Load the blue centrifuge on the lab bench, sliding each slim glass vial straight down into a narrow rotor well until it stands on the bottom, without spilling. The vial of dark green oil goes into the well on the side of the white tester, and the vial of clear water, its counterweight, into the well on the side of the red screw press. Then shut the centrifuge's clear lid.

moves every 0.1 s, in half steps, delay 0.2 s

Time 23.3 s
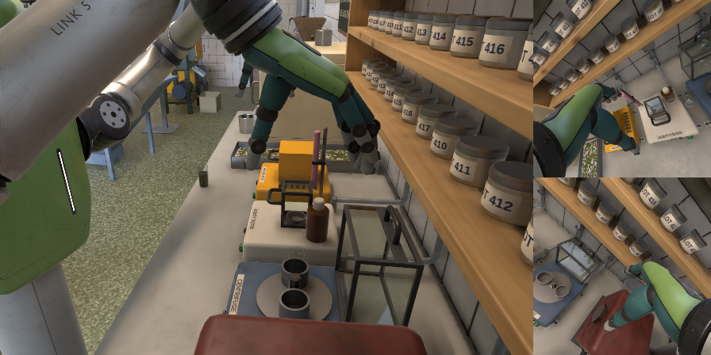C525 R511534344500600501599500510096t515488623i521606624m504606625r487607622l472604602e434533292 L501543463500600500400500490096t515512623i521394624m504394625r487393622l472396602e431528525

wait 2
Li501500500r500511501l500502501
Li502500500m501500500r500542494l502524507
Lm502500500r502564467l506554496
Lr503553448l507562468
Li501500500r502525453l504539454
Lr501504475l501513464
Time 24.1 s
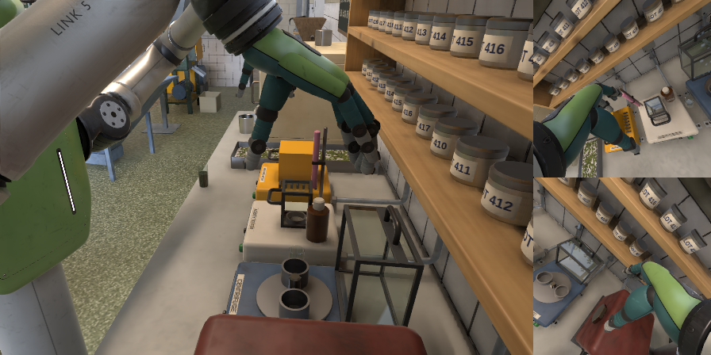C525 R511534344500600501599500510096t515488623i521606624m504606625r487607622l472604602e434533292 L501543463500600500400500490096t515512623i523395624m505394625r488435615l474421609e431528525

Ll501500485
Li500502501r500500497l501500494
L496504505500502500500t500494501i500509501m500506500l501500496
L492510513500508500500t500489501i500514501m500512500
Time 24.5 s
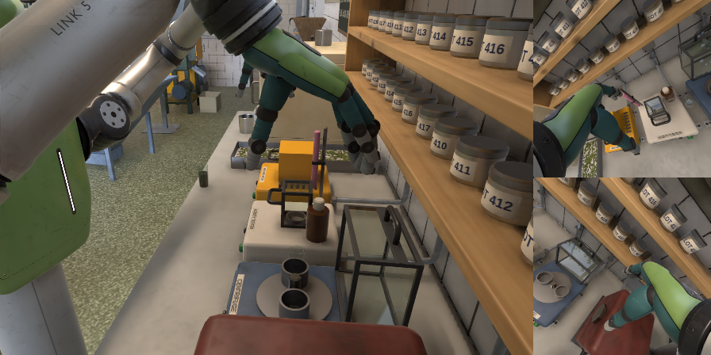C525 R511534344500600501599500510096t515488623i521606624m504606625r487607622l472604602e434533292 L501543463500600500400500490096t515512623i524395624m506394625r490460568l478461564e431528525

L488512518500512500500t500489501i500512500m500512500e523574513
L486512519500512500500t500488500i500510499m500512500
L487514516502512499500t500487500i500511500m500512500e508554509
L487514516503512501500t500488500i500505500m500512500e469512511
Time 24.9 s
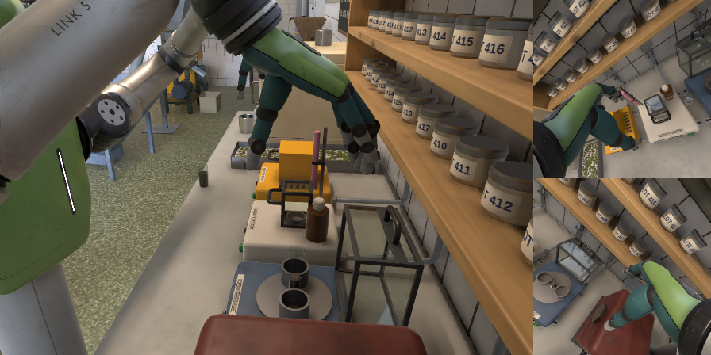C525 R511534344500600501599500510096t515488623i521606624m504606625r487607622l472604602e434533292 L499544465500600500400500495082t515503624i524408626m506404625r490460566l479461560e433537527

L483516521501512502500t500494500i500505500m500505500e438490515
L474528534499520503500t500499500i500501500e391480516
L462540549498530501500t500493500i500505500m500502500r500500499l500500499
L453544560497536499500t500499500i500501500m500502500l500500499
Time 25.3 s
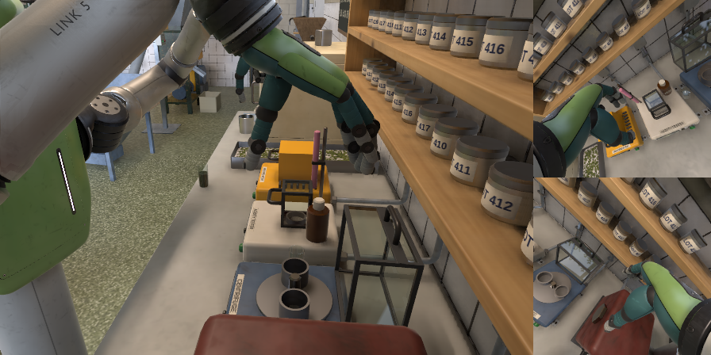C525 R511534344500600501599500510096t515488623i521606624m504606625r487607622l472604602e434533292 L495548470500600501400499506058t515490624i523417625m506417625r490460566l479461560e422541531

L456544560497538499500t500496500i500503500m500503500
L457546559500538500500t500502500i500499500m500501500l500500501
L456546560500538500500t500501500r500500501l500500501
L456544557500538500500
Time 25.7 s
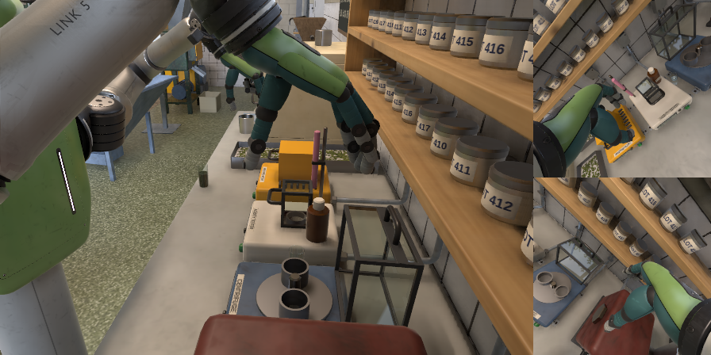C525 R511534344500600501599500510096t515488623i521606624m504606625r487607622l472604602e434533292 L487556481500600500404500529053t515487624i523419625m506418625r490460565l479461559e401544532

L457544559500538500500
L457544559500538500500e457548490
L456544560500538500500e466546489
L457542559502536499500e472538490
